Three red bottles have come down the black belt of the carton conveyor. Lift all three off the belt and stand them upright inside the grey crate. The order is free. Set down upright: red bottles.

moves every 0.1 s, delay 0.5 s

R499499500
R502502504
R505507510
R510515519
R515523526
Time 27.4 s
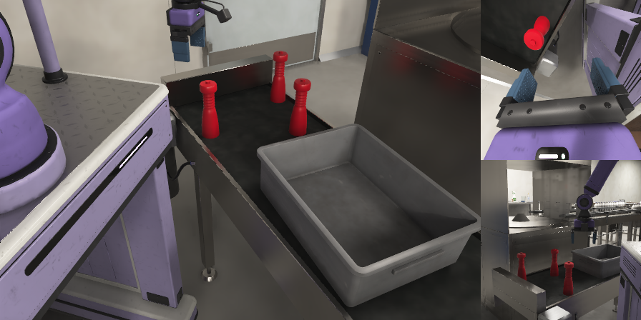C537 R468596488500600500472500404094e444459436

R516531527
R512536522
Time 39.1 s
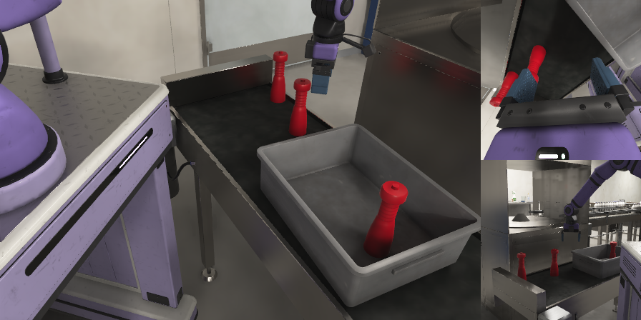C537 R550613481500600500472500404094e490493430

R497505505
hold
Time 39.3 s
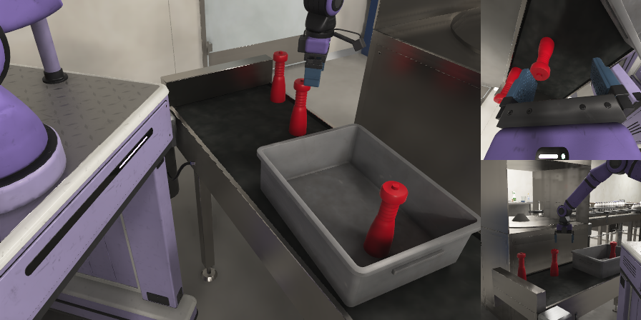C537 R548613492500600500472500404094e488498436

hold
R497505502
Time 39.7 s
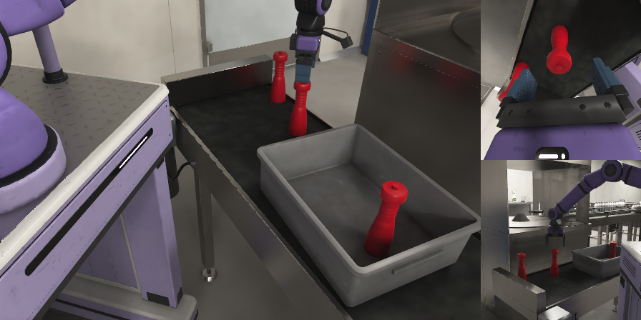C537 R545618505500600500472500404094e486508444

R498529503
R498526501
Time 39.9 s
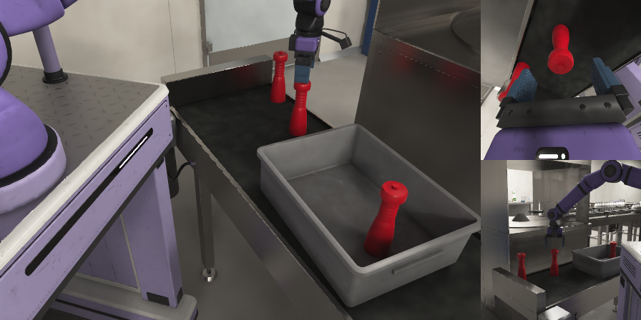C537 R544618506500600500472500404094e486508444

R498517500
R499507500
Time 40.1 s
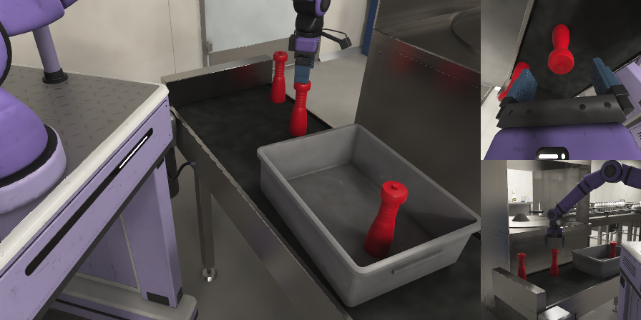C537 R544619506500600500472500404094e486509444

R499502499
hold
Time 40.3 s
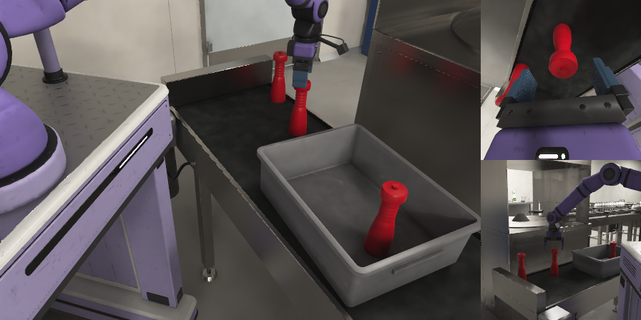C537 R544623507500600500472500404094e486513446

R499498499500500500460
R499498499500500500460
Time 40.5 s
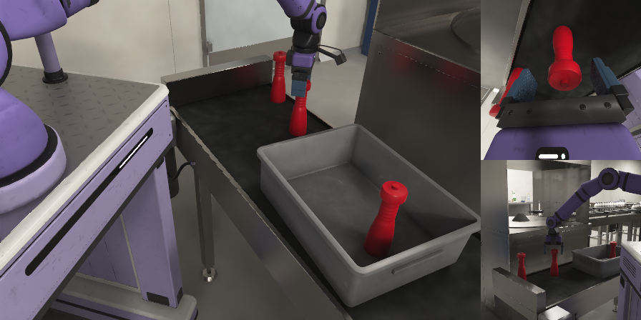C537 R544630508500600500472500404094e487518447

R499499499500500500460
R499499499500500500460
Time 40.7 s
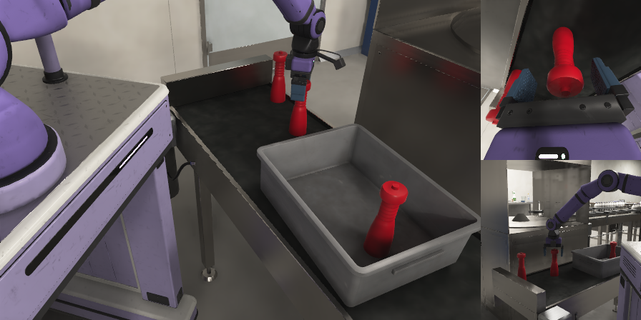C537 R543633508500600500472500404094e487520447

R499499500500500499460
R499499500500500499490
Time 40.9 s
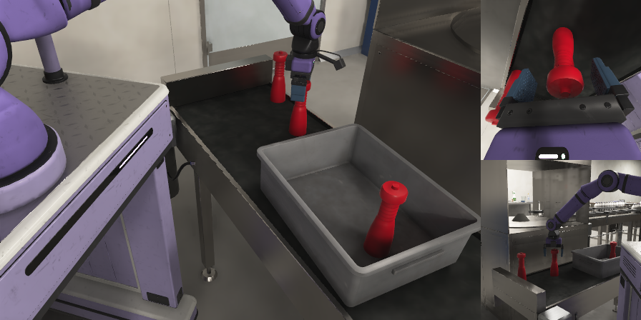C537 R543634508500600500472500404094e487520447

R499499500500500500490
R499499499500500500490
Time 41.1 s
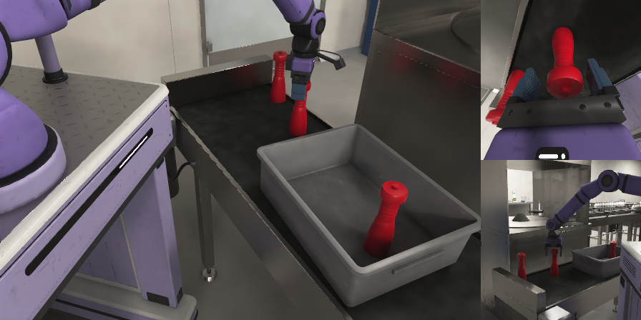C537 R543633508500600500472500404069e487520447

hold
hold
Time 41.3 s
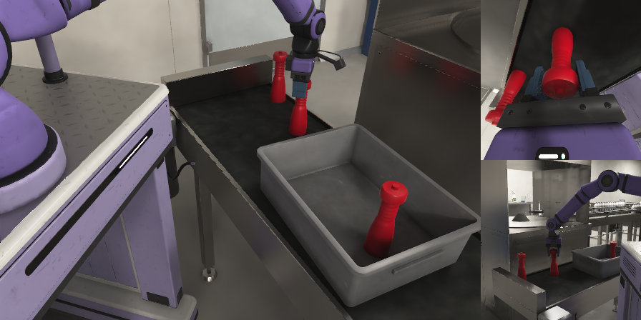C537 R543634507500600500472500404048e487520447

hold
hold
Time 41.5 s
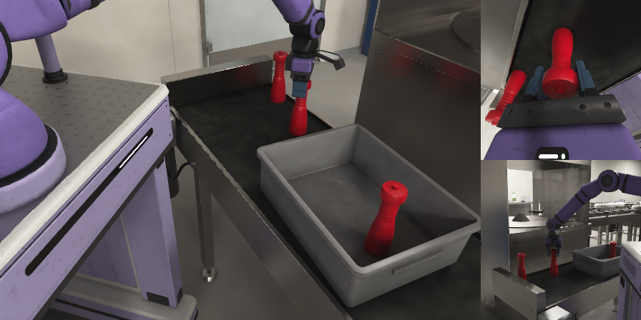C537 R543634508501600500472500404048e487520447

hold
R499491500
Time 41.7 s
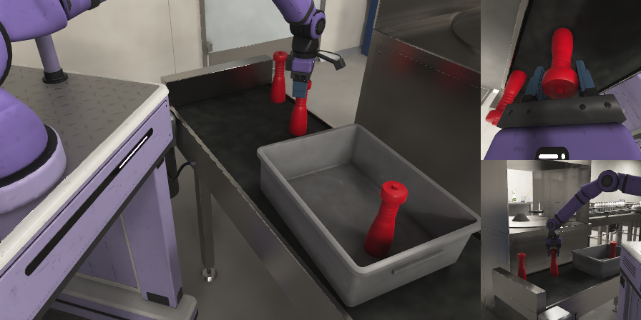C537 R544634508500600500472500404047e487520447

R499483500
R499473500
R499468499
R499472499
R499480500
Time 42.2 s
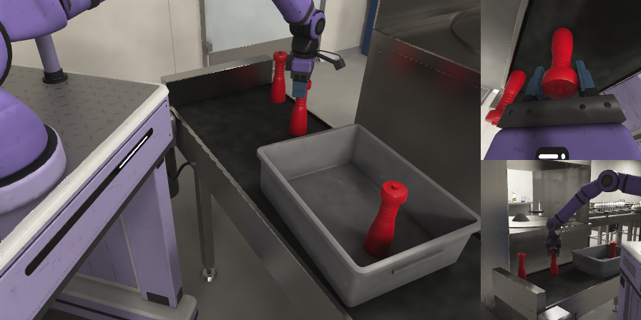C537 R543634507501600500472500404047e487520447

R499489500
hold
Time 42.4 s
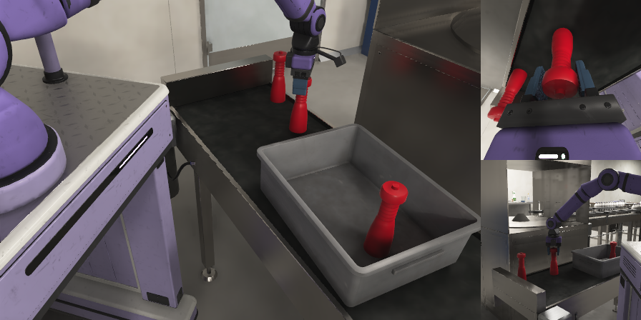C537 R543630508501600500472500404047e486518447

hold
R499490498
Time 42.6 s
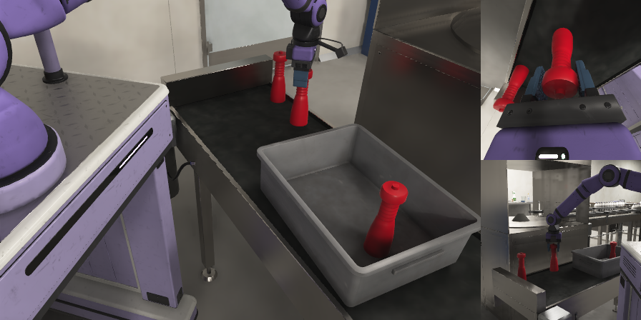C537 R543624507501600500472500404047e485512446

R499480496
R501469490
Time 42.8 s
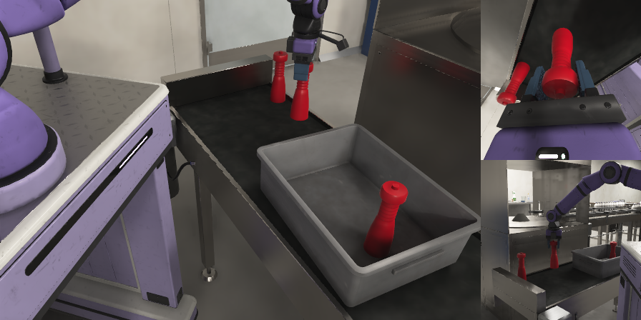C537 R543620507500600500472500404047e485510445

R503462483500501500500
R505462472
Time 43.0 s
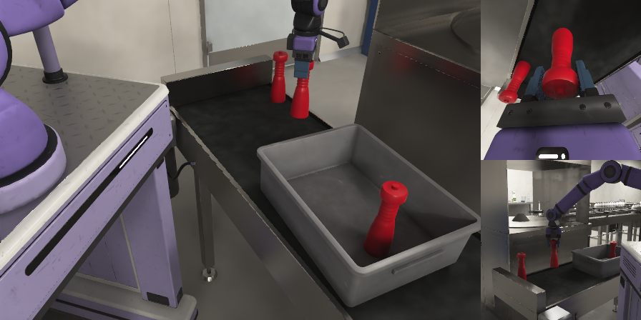C537 R543619508500600500472500404047e485509445

R507467462500501500500
R508475455500501501500
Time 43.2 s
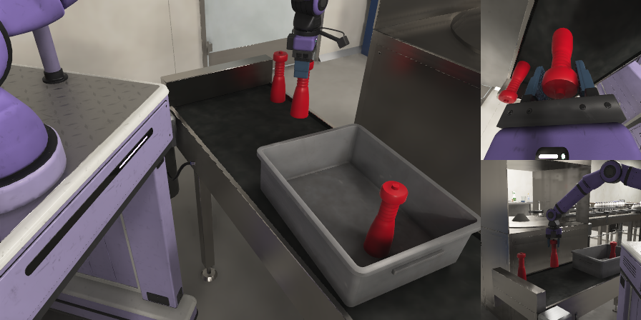C537 R543618507500600500472500404047e484508445

R509480452500502500500
R509486450500502500500
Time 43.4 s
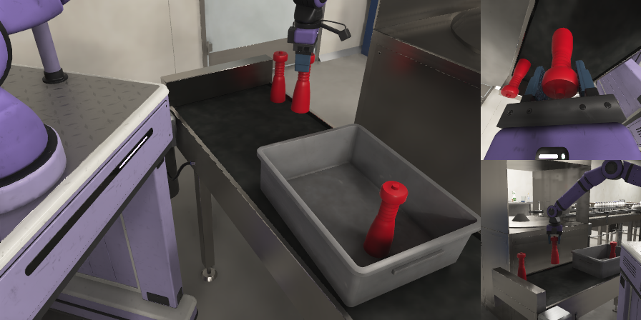C537 R543613506501600500472500404047e484503443

R508490450
R509494447499501500500
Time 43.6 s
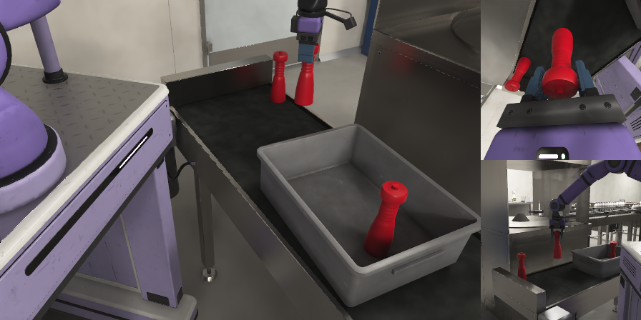C537 R545603500501600500471500404047e483495439

R509495448499502500500
R509496449500502500500
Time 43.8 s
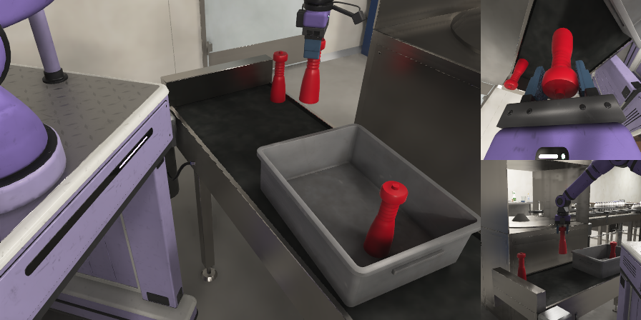C537 R547598490500600500470500404047e484487433

R510497448500502500500
R510498448
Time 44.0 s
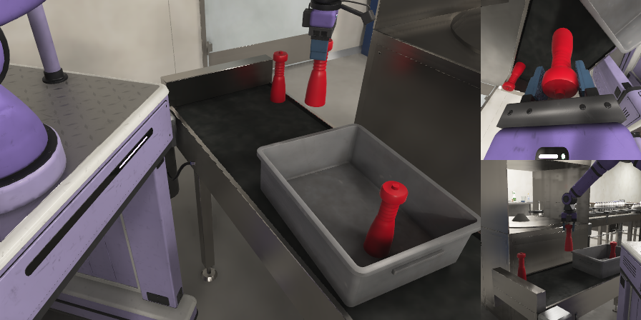C537 R549595480501600501469501405047e485481427

R509499448500501500500
R509501449500502500500
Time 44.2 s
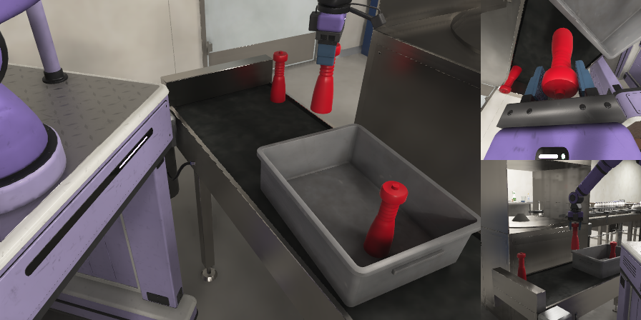C537 R551593468501600500468500405047e486477421

R510505450
R509512453500502500500
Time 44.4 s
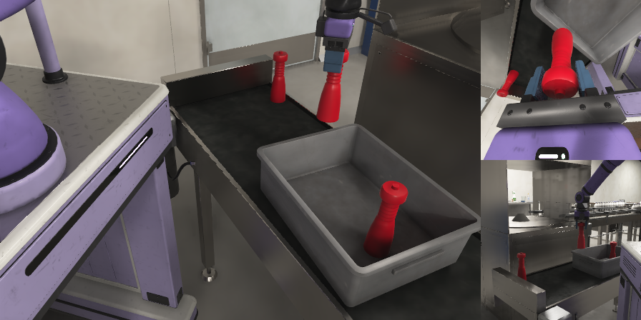C537 R553593457501600500467500406047e487474415

R508521455
R507532461
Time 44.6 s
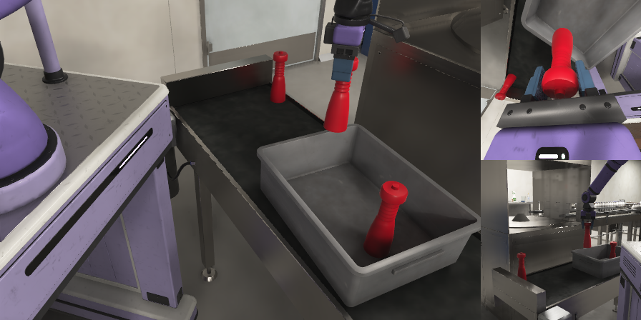C537 R556593445501600500466500406047e489471409

R505540470499501500500
R503545480
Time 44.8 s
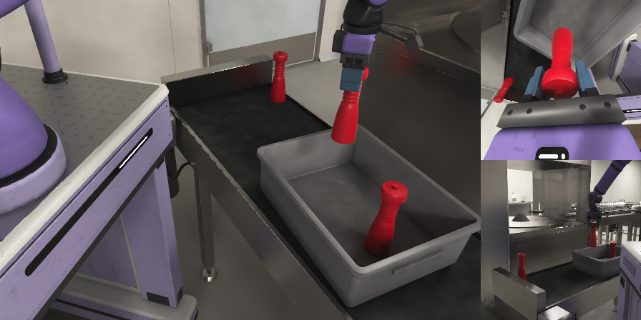C537 R558593434501600500465501406047e491469402

R502547487
R500542493
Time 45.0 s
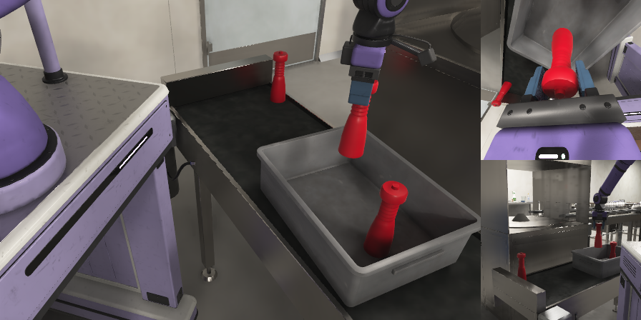C537 R560596423500600500463501407047e493470397

R499535498
R499526500
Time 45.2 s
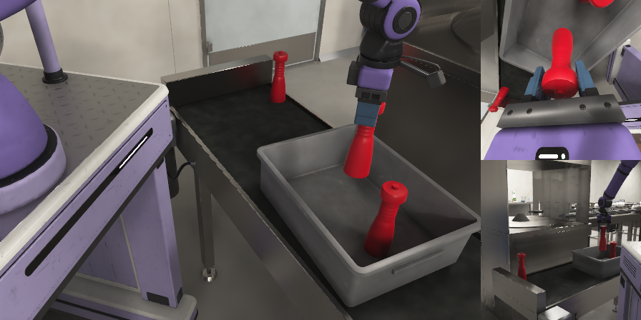C537 R561601416500600500463501407047e498473393

R500517500
R499509500
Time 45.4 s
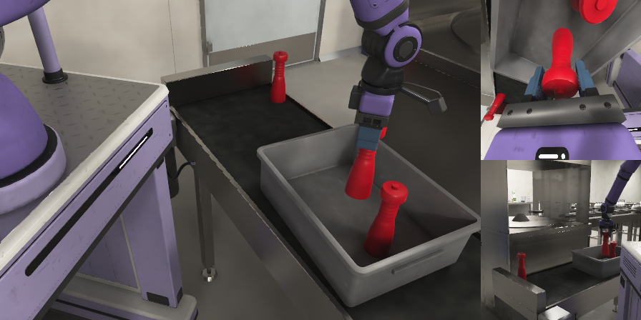C537 R562613410500600500462500407047e503479392

R499505500
R499502500
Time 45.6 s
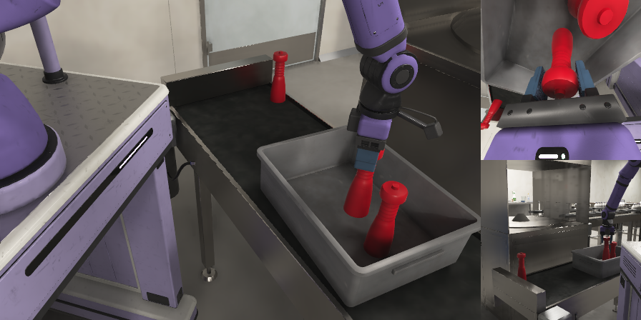C537 R563623408500600500462500407047e507486392

hold
hold
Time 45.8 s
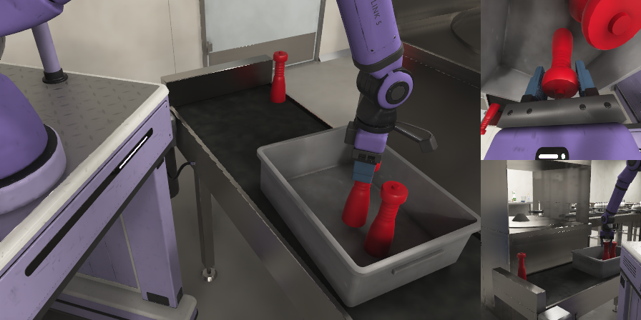C537 R563628408500600500462500407047e510491393

R499499500
hold
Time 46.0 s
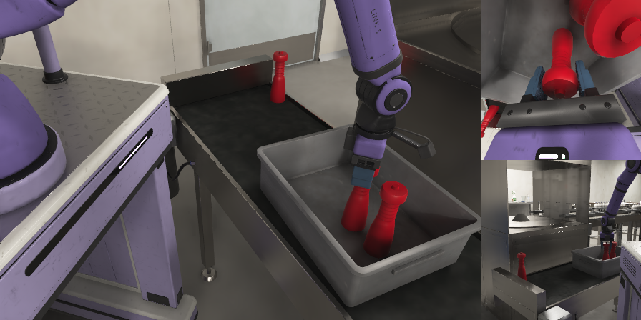C537 R563632408500600500462500407047e511493393

hold
hold
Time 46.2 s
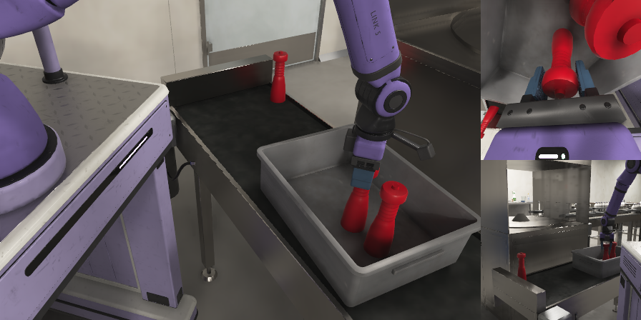C537 R563633408501600500462500407047e511493394

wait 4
R499499500500500500540
R499499500500500500540
R499499500500500500537
hold
hold
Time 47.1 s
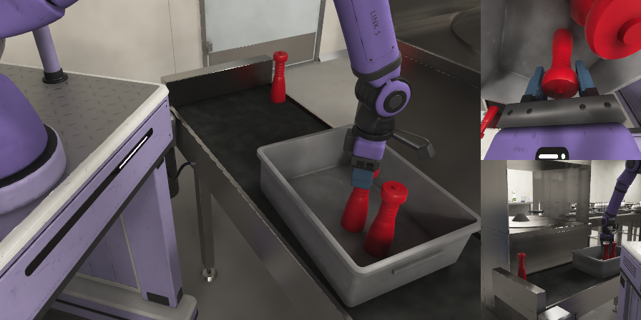C537 R563633408501600499462500407047e511493394

hold
R500497500
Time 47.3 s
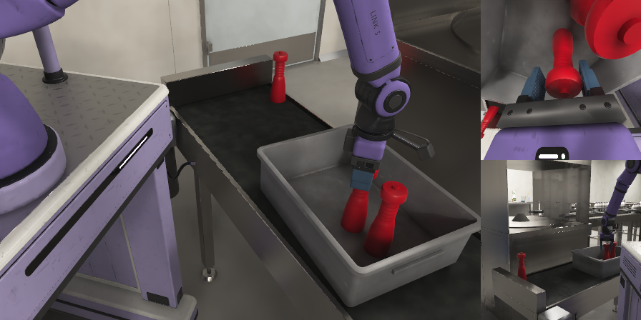C537 R563633408501600499462500407057e511493394

R500490500501500500500
R499481500
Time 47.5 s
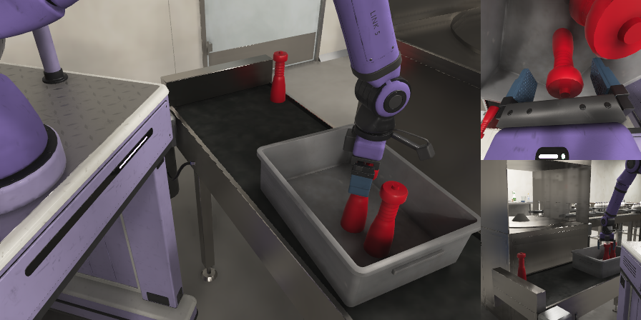C537 R563633408500600499462500407094e511493394

R499470500
R499461502
R497458509
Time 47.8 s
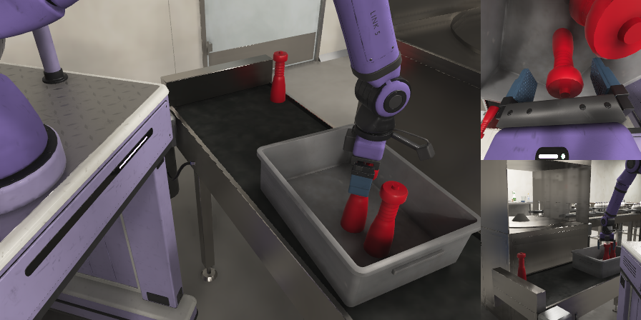C537 R563633408500600499462500407094e511493394

R494463519
R490472533
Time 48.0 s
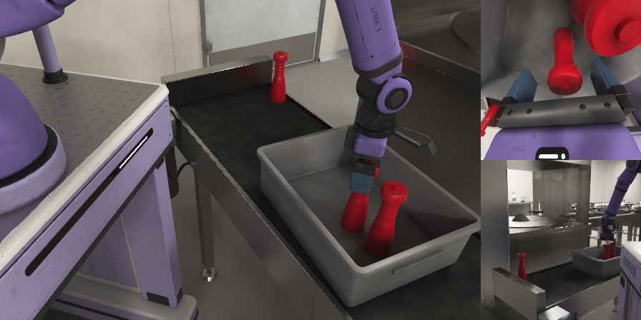C537 R563631408500600500462500407094e510492393

R488481543
R487490548499498499500
